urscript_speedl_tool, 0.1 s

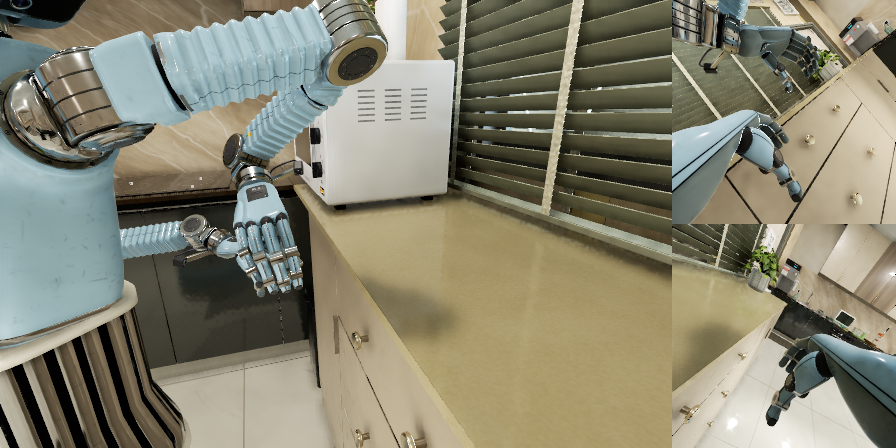R -88 240 504, 18 98 -2, 23 -7 -97, 81, tips 16 40 127, 25 138 127, 6 138 127, -12 139 123, -28 141 106. L -148 352 667, 42 88 -21, -79 47 39, 81, tips 16 -40 127, 25 -138 127, 6 -138 127, -12 -139 123, -28 -141 106. Camera 482, -1 31 95, 100 4 0

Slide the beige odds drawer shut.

halt
